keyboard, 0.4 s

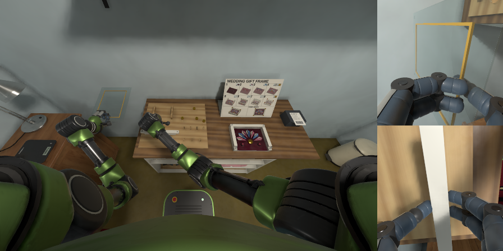R -191 741 412, 0 100 0, -4 0 -100, 17, tips 0 -17 144, 12 17 146, -12 17 146. L -479 595 452, -1 38 93, 0 93 -38, 0, tips 0 24 145, 12 19 116, -12 19 116. Base. Head 0 57. Camera 1654, 0 85 53, 100 -1 0

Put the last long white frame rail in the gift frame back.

R> d2 x15 L> d2 r1 B 11 -62 0.1
